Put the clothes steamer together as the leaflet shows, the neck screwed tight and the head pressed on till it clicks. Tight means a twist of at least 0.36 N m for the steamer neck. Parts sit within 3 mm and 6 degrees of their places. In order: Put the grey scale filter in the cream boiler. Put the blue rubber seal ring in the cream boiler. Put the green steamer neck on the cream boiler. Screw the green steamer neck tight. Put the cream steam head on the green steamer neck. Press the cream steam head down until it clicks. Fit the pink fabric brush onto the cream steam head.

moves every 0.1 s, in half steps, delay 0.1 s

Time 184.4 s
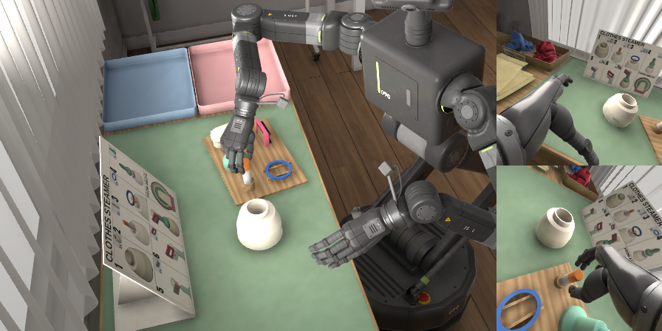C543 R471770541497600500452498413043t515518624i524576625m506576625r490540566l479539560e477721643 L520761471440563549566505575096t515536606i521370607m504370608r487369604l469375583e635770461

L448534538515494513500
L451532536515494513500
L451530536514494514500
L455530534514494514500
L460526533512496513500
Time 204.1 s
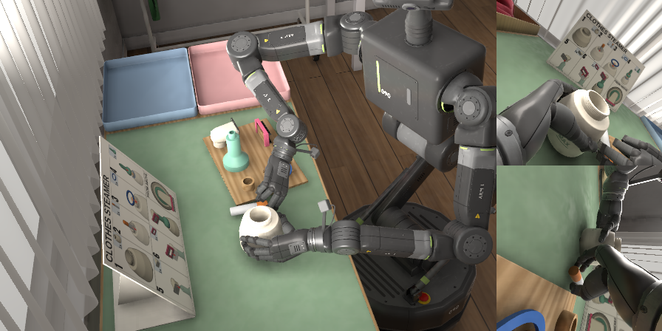C543 R482793523433572485517496402029t515526624i523570625m506569625r490540566l479539559e473732620 L479781492432524569572501570096t515519620i521401626m504400627r488399622l472403606e606788478

Rt500503500m500495500
Ri500495500
Rt500501500i500499500
Rt500505499i500497499m500497499r500500498l500500498
Rt500507498i500496499m500496498r500500497l500500497
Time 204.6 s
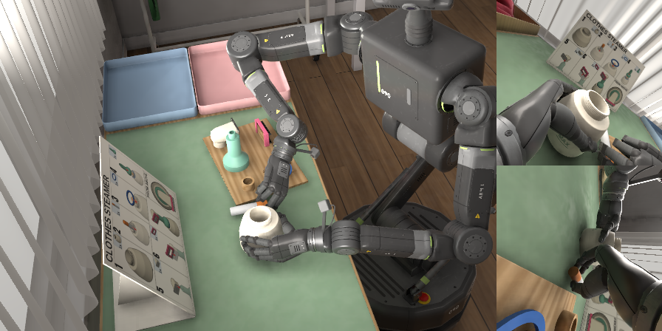C543 R482793523433572485517496402022t515529624i523566625m506564625r490540566l479539559e473732620 L479781492432524569572501570096t515519620i521401626m504400627r488399622l472404606e606788478

hold
Rt500504499i500498500m500497499r500500497l501500497
Rr500500497
Rl500501498
R501498501499500499500r500501498l500501498
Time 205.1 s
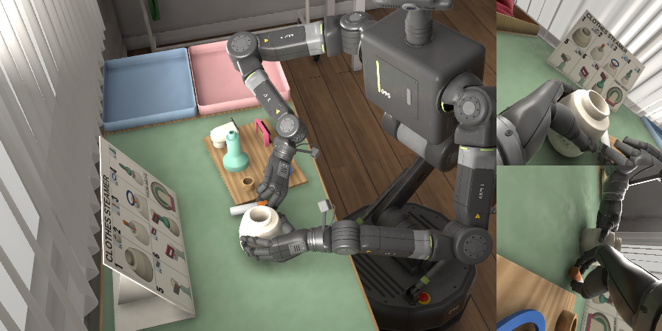C543 R482793523433572485517496402020t515530624i523565625m506563625r490540561l479539555e473732620 L479781492432524569572501570096t515519620i521401626m504400627r488399622l472404606e606788478

R500492500497502491500
R500484500498506483500i500497499r500501498l500501499
R499474499496508479500r499501499e497476508
R499470499496510476500e497472511
R497466500495510474500e498472516
